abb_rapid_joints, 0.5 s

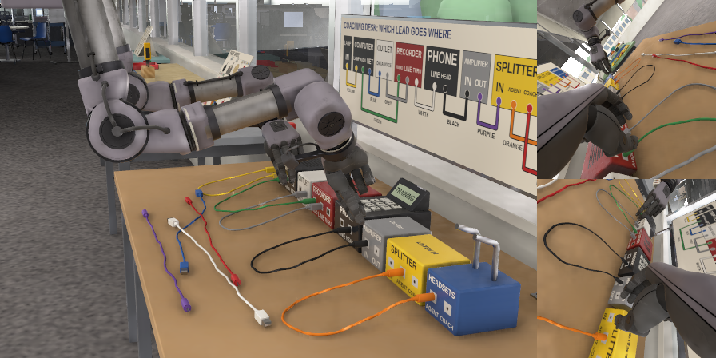R joints 6 11 100 37 -77 -86, 503 -276 929, 40 -19 -90, 19 97 -12, 29, tips 15 25 124, 22 69 125, 5 69 125, -11 40 66, -27 38 60. L joints 7 -1 93 49 -85 -88, 457 117 894, 21 -21 -96, -4 97 -22, 29, tips 15 -25 124, 22 -69 125, 5 -69 126, -11 -40 66, -27 -38 60. Torso joints 603. Base. Camera 139 -1344 1291, 18 95 -26, 98 -19 0
T_ROB_R: MoveAbsJ [5.7,11.4,100.2,37.2,-77.3,-85.9], vmax, fine, tool0;
T_ROB_R: g_MoveTo 29.5;
T_ROB_R: Set_thumb [15.2,24.7,124.2];
T_ROB_R: Set_index [22.5,69.3,125.5];
T_ROB_R: Set_middle [5.0,69.1,125.4];
T_ROB_R: Set_ring [-11.3,40.3,66.4];
T_ROB_R: Set_little [-27.1,37.9,59.5];
T_ROB_L: MoveAbsJ [6.7,-0.5,92.5,48.6,-85.2,-88.5], vmax, fine, tool0;
T_ROB_L: g_MoveTo 28.8;
T_ROB_L: Set_thumb [15.1,-25.0,124.5];
T_ROB_L: Set_index [22.4,-68.9,125.3];
T_ROB_L: Set_middle [5.0,-68.7,125.5];
T_ROB_L: Set_ring [-11.3,-39.9,66.4];
T_ROB_L: Set_little [-27.0,-37.6,59.6];
Set_torso [603.4];
Set_base [0.0,0.0,0.0];

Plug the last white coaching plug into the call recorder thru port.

T_ROB_R: MoveAbsJ [5.4,11.6,100.5,37.3,-77.3,-85.8], vmax, fine, tool0;
T_ROB_R: g_MoveTo 29.6;
T_ROB_R: Set_thumb [15.3,24.5,124.2];
T_ROB_R: Set_index [22.3,69.3,125.5];
T_ROB_R: Set_ring [-11.2,40.3,66.3];
T_ROB_R: Set_little [-27.2,37.9,59.6];
T_ROB_L: MoveAbsJ [6.4,-0.6,92.7,48.5,-85.2,-88.5], vmax, fine, tool0;
T_ROB_L: g_MoveTo 29.0;
T_ROB_L: Set_thumb [15.1,-24.7,124.5];
T_ROB_L: Set_index [22.2,-68.6,125.3];
T_ROB_L: Set_middle [5.0,-68.5,125.5];
T_ROB_L: Set_ring [-11.3,-39.9,66.3];
T_ROB_L: Set_little [-27.3,-37.5,59.7];
Set_base [-17.0,-11.3,0.5];
